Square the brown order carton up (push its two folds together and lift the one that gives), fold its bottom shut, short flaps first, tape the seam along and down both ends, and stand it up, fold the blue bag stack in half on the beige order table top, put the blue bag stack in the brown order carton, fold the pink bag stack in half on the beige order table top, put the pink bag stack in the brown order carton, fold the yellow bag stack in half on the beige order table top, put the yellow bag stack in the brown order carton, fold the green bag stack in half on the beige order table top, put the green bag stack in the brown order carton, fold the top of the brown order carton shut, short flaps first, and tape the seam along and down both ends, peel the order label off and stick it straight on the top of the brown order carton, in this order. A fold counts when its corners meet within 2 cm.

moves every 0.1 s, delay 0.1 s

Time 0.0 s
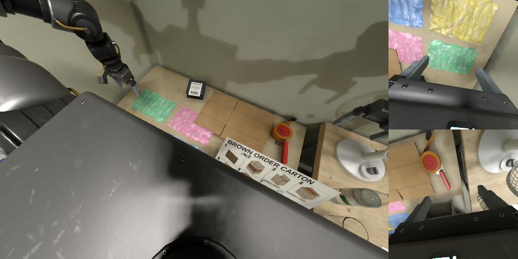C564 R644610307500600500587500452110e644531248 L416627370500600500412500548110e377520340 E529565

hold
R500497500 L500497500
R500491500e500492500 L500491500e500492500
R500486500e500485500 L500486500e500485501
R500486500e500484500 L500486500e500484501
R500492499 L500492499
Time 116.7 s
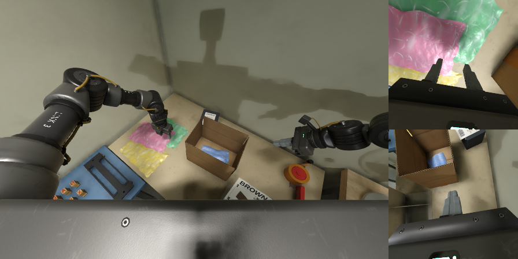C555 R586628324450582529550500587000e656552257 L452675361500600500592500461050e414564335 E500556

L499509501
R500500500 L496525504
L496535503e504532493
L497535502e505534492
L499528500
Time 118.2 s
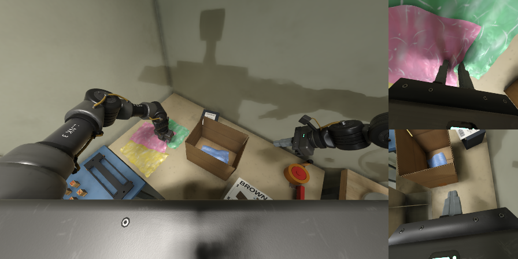C555 R586628324450582529550500587000e656552257 L450693362500600500592500461010e419580332 E500556

L500500500500500499495
L499501500
hold
hold
hold
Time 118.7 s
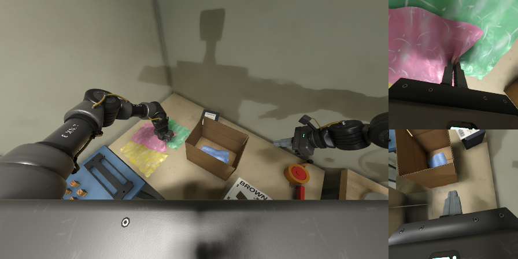C555 R586628325450582529550500587000e656552257 L450693362500600500592500461006e418580332 E500556

L501493499
L502480499
L500472491500502500500
L497476477500506500500
L494484464500511500500
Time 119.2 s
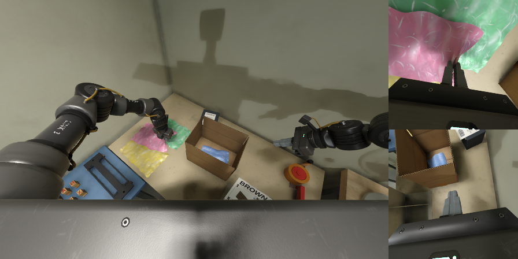C555 R586628324450582529550500587000e656552257 L450684358500600501591500458006e412573333 E500556

L492492455499514500500e472496494
L491496451499515500500e473502492
L492497450499516500500
L496497450499515500500
L502499450499512499500
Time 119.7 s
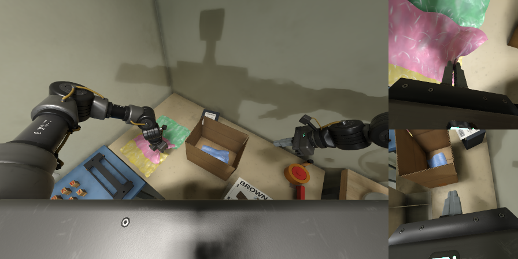C555 R587628324450582529550500587000e656552257 L447681334501600500577500436006e400571330 E500556

L511502451498509499500
L520504453498506498500
L529505458497503498500
L536506463497499497500
L540507467497497497500
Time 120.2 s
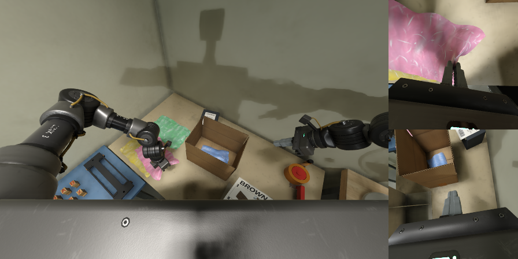C555 R587628325450582529550500587000e656552257 L459682312504600497571495430006e406579329 E500556

L540508469497496497500e533519501
L541508469497496496500e534519499
L541507469497496496500
L540507469497496496500
L540507468497496496500
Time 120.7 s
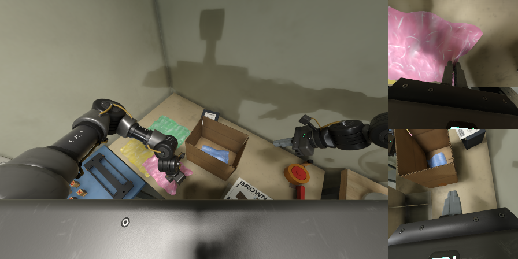C555 R586628324450582529550500587000e656552257 L479687296510599492575487436006e424590328 E500556

L541508468497495496500
L541507469497495497500
L535503474498496498500
L523497482500497501500
L504489495502498502500
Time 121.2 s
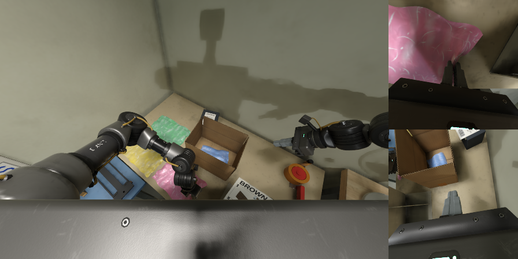C555 R586628325450582529550500587000e656552257 L497689282514598490579482442006e440599324 E500556

L486479509502499502500
L473473519501499502500
L470471521
L470471521e470468516
L471472521e468468514
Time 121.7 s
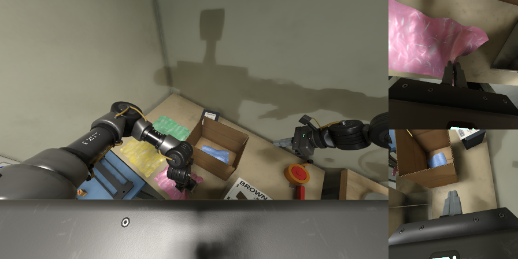C555 R587628324450582529550500587000e656552257 L487676290512599492581485443006e432587330 E500556

L477478516e473475509
L488489508e485487505
L497497502
L500500500500500500500
hold
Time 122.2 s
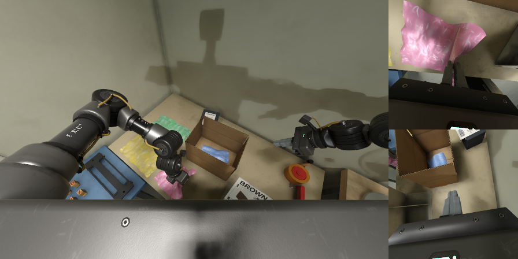C555 R586628324450582529550500587000e656552257 L480670294512599492581486443006e425580333 E500556

hold
hold
hold
hold
hold
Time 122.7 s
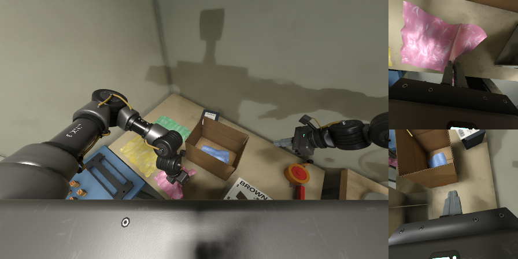C555 R586628324450582529550500587000e656552257 L480670294512599492581485443006e425580333 E500556

hold
hold
hold
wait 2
L489506509496504496500
L479512518493507492500
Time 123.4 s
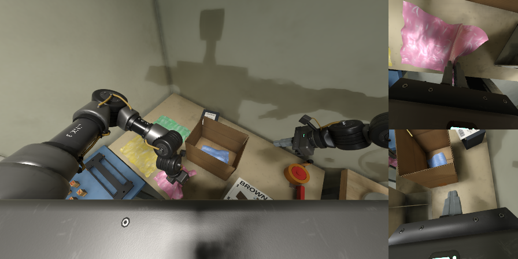C555 R586628324450582529550500587000e656552257 L480670294512599491580485442006e421581332 E500556

L472516523491508489500
L472518522492507488500
L477518519493505490500
L483518515494503493500
L488518513495502494500
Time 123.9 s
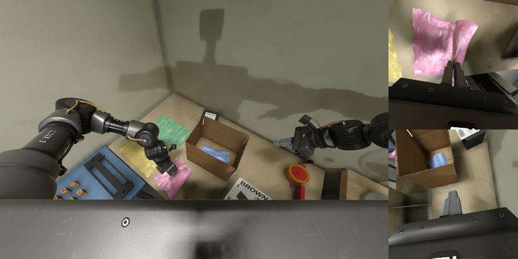C555 R587628324450582529550500587000e657552257 L468679305526593476569464437006e396583324 E500556

L488520512496501495500
L486521513496500495500
L486520512496500495524
L491513507
L497504503499500499500
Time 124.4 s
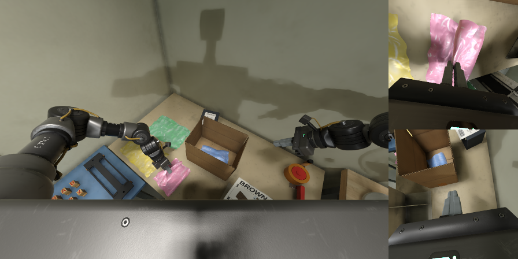C555 R587628324450582529550500587000e657552257 L461689311534589468564454439011e392588320 E500556

L501500500
L500497501
L493485507501500501500
L487471512502500502540
L493466506506500506540e493472508
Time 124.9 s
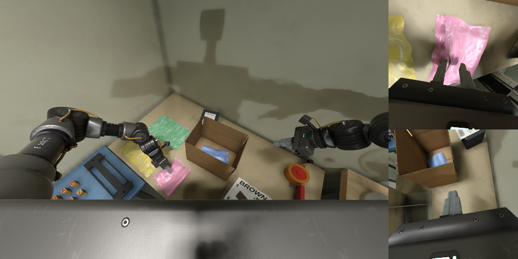C555 R586628324450582529550500587000e656552257 L459685313533589469564454439037e389583320 E500556

L505471495509500509528e506478512
L514478487510500511500
L518484483511500512500
L522491479511500513500
L524497476511500513500
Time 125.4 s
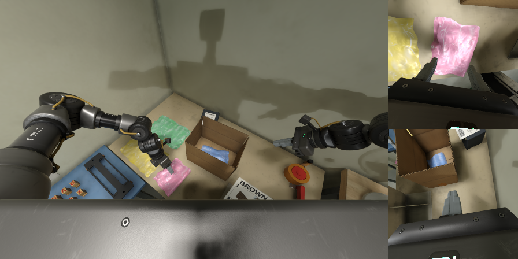C555 R586628325450582529550500587000e656552257 L463673309517597484571476433072e400577328 E500556

L527501474511500512500
L527502475511500511500
R500500500 L518502483507500508500
hold
R499499500
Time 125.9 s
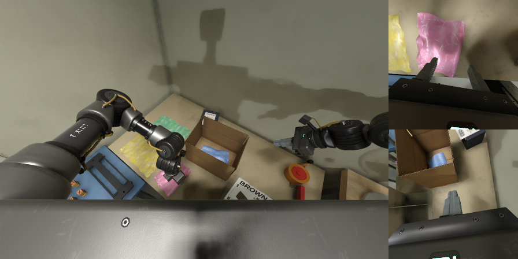C555 R586628325450582529550500587000e655552257 L474673298500600500573500432072e429581333 E500556

hold
L499500500
hold
L495501506500500500478
L483504517
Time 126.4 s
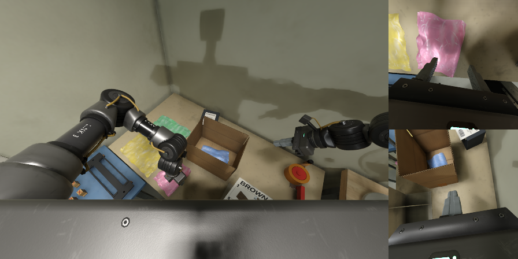C555 R587628325450582529550500587000e656552257 L475674298500600500573500431072e429580333 E500556

R499500500 L472507526500499500500
L468508528500498499500
L469511527e461494495
L473516524500499500500e468499493
L483524518e479509492
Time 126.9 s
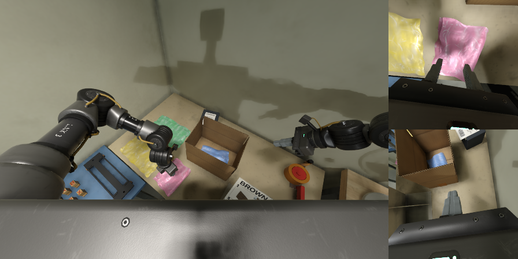C555 R587628324450582529550500587000e657552257 L461678311500600500574500433050e411578331 E500556

L492533508e491521490
L498534502e499523491
L499525500e501517493
L500514500e501509496
hold
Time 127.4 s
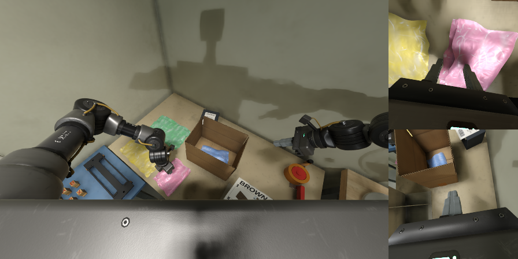C555 R587628324450582529550500587000e656552257 L457692314500600499574500433050e408587327 E500556

hold
L500500500
L500501500501500500460
L499501500501500500460
L500500500500500500460
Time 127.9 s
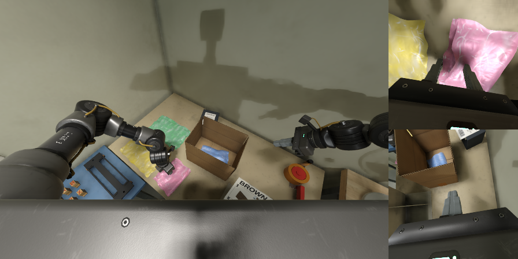C555 R586628325450582529550500587000e656552257 L457693314500600500574500433045e408587327 E500556

L500500500500500500490
L500500500500500500490
L500501500500500500490
L499501500500500500490
L500501500500500500491
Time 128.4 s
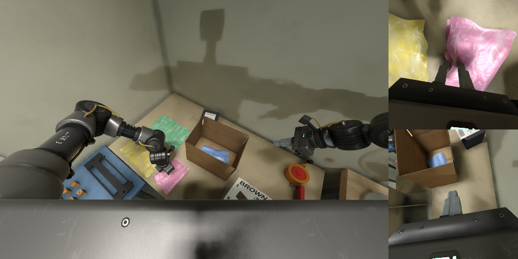C555 R586628325450582529550500587000e656552257 L457693314500600500574500433013e408587327 E500556

L500500500500500500493
L500500500500499500495
hold
L500501500500500500500
L501493499
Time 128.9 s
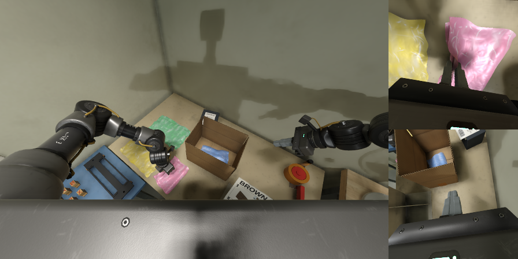C555 R586628325450582529550500587000e656552257 L457693314500600500575500434008e408587327 E500556

L503478497
L507467494
L511465489
L515468485
L517470483
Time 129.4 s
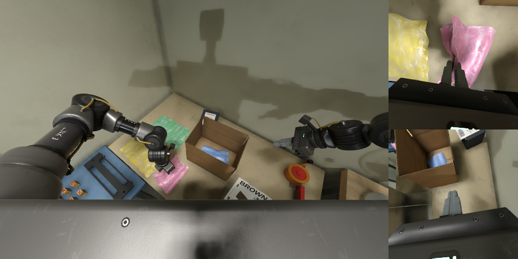C555 R587628325450582529550500587000e656552257 L461680311501600500575500433008e411580331 E500556

L514478486
L507489493
hold
hold
hold
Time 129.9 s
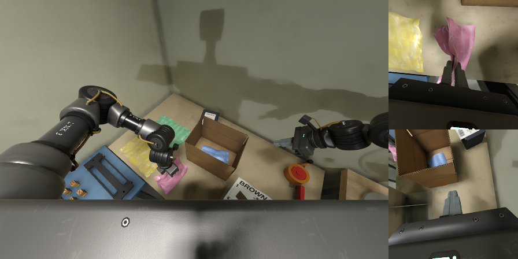C555 R586628325450582529550500587000e656552257 L465672307500600500575500433008e416577333 E500556

hold
hold
L493508506500502500500e492501498
L485517512500503500500e482505495
L482522513
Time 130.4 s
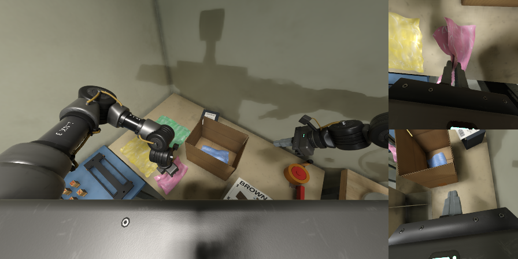C555 R586628325450582529550500587000e656553257 L463674308500600500574500432008e413578332 E500556

L485523511500502500500
L490522509
L493521507
L494521505
L495520504500500499536
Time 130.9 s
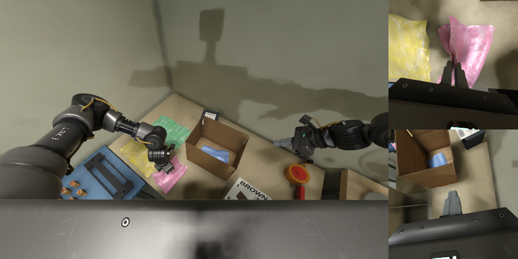C555 R586628325450582529550500587000e656552257 L458686313499600500572500431008e408584328 E500556

L496513503
hold
L500500500
hold
hold
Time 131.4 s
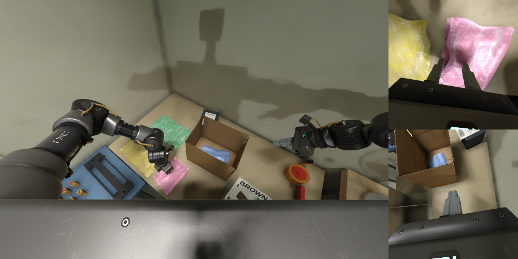C555 R587628325450582529550500587000e656552257 L456690314500600500572500431044e407586327 E500556

L500496500500500500528
L501478498
L506461495
L519463483500499500500e523480513
L533476471500498501500
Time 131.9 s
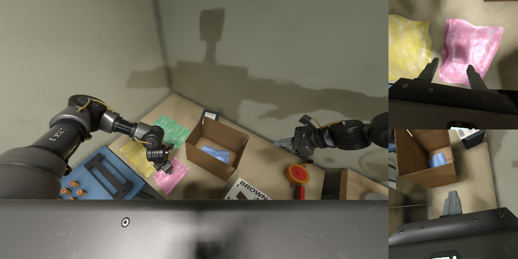C555 R587628324450582529550500587000e657552257 L458680313501600500572500431072e409579330 E500556

L541485463500498501500
L541489464500498500500
L525494477
hold
L499500499
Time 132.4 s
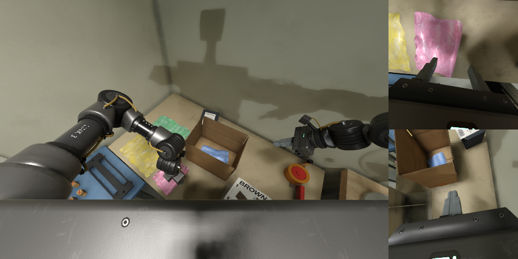C555 R586628325450582529550500587000e655552257 L474674298500600500574500433072e429581333 E500556

hold
L499502500
L499509502500499501500
L497518504
L495523505500499500500
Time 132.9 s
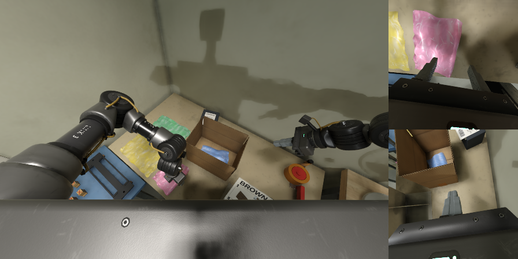C555 R586628325450582529550500587000e656552257 L474676298500600500575500434072e429584332 E500556

L494525505500499499500
L495528503
L498531501
L500526500
L500518500500499500460
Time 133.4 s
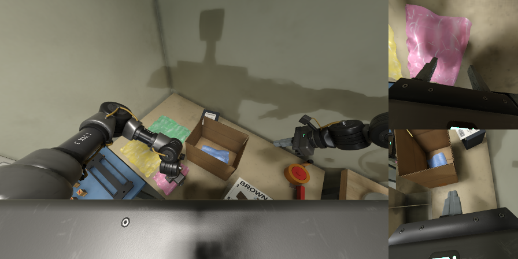C555 R587628324450582529550500587000e656552257 L472691300500600500575500434072e425593327 E500556

L500508500500499500460
L500503500500500500460
L500503499500500499460
L500503499500500499490
L500503499499500499490
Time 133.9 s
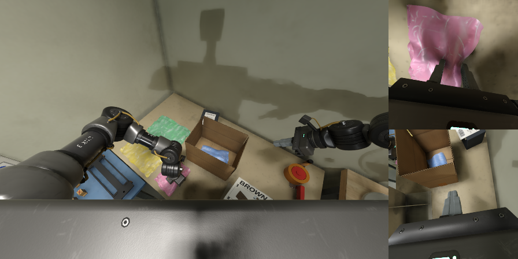C555 R587628325450582529550500587000e656552257 L472693301499600501576501435033e424594326 E500556

L500503499499500499490
L499503500499500500490
L499503500499500500490
L499503500500500500490
hold
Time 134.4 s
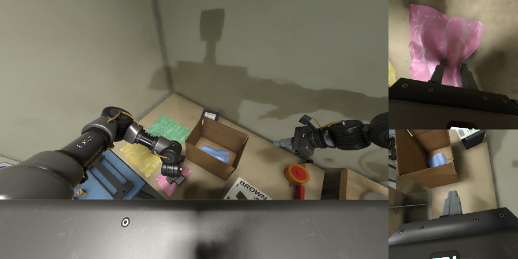C555 R586628325450582529550500587000e656552257 L472693300499600500576501435036e425594327 E500556

L500503500499500499490
L500503499499500499490
L500503499499499499490
L500503499499500500490
L500503499499500500491
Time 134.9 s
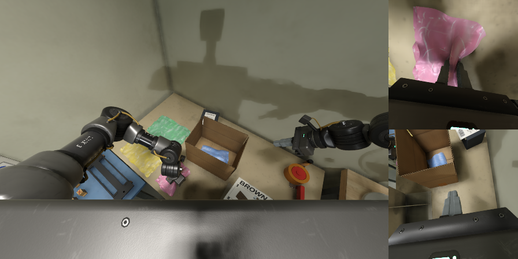C555 R586628325450582529550500587000e656552257 L472693300500600500576500435017e424594327 E500556

L499499499500500500492
L498477500500499499492e500483509
L497452502499497499493e500464517
L497436502498491500495
L499430501498484500500e504447519
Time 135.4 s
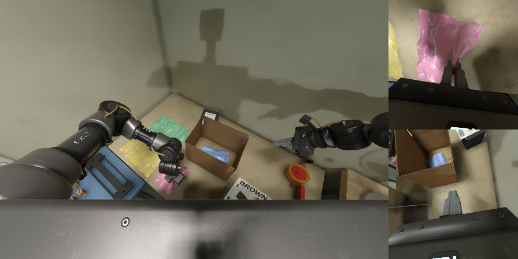C555 R587628324450582529550500587000e656552257 L472680301501600500578499437007e424582332 E500556

L501430500498477500500e509434520
L501430499497473500500e509430515
L501431499496471500500e503431509
Re500500500 L502432499496471500500
L505434501496471500500
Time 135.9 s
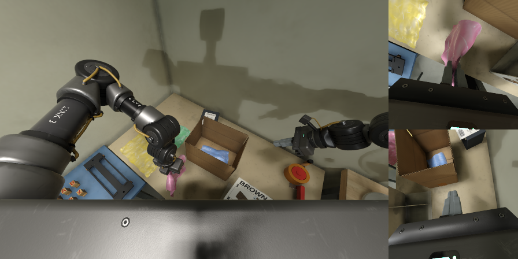C555 R586628325450582529550500587000e656552256 L472645301503600496597496475007e426549338 E500556

L509438503496470500500
L516447508496470500500
L524454513496470500500
L534464519496471500500
L542473525496471500500
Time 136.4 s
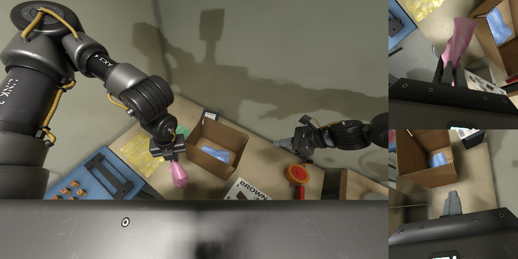C555 R587628325450582529550500587000e656552257 L480618305507599492596496527007e426526335 E500556

L549484530496472500500e527491498
L554492534497472499500e533498499
L557497536497473499500
L558499537498474499500
L558500537498475499500
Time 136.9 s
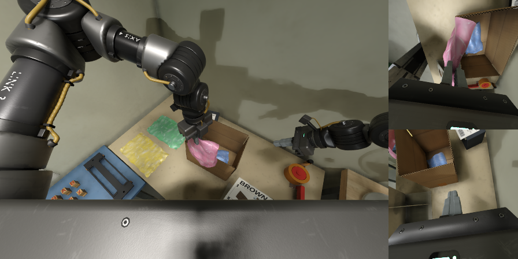C555 R586628324450582529550500587000e656552257 L507611321512599490572499570007e442525335 E500556

L554500535498476499500
L535501522499484499500
L514501509
L500500501
hold
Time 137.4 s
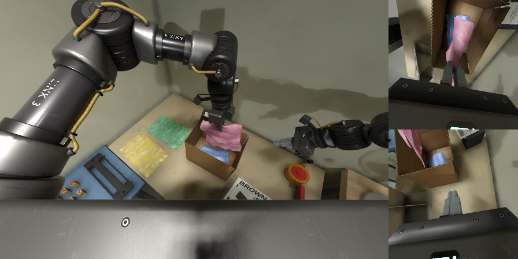C555 R586628324450582529550500587000e656552256 L525611333515598491550501587007e454528333 E500556

hold
hold
hold
hold
hold
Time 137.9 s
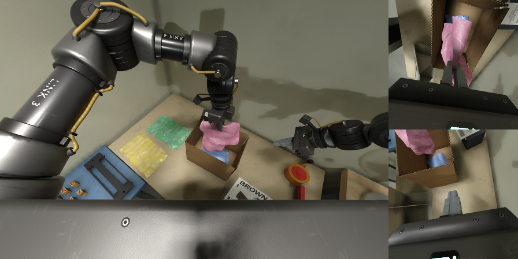C555 R586628324450582529550500587000e656552257 L525611333515598491550500586007e454528333 E500556

hold
hold
hold
hold
hold
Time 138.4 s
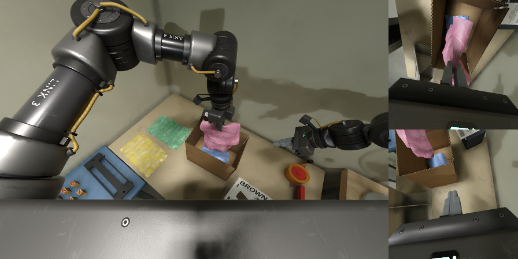C555 R587628325450582529550500587000e656552257 L525611333515598491550500586007e454528333 E500556

hold
hold
hold
hold
hold
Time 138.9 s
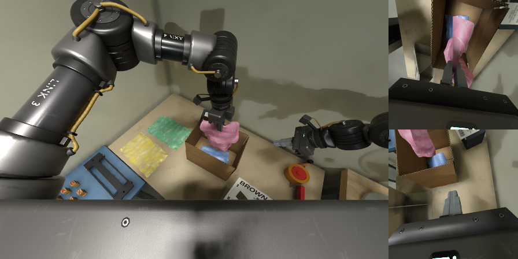C555 R587628325450582529550500587000e656552257 L525611333515598491550500586007e454528333 E500556

hold
hold
hold
hold
hold
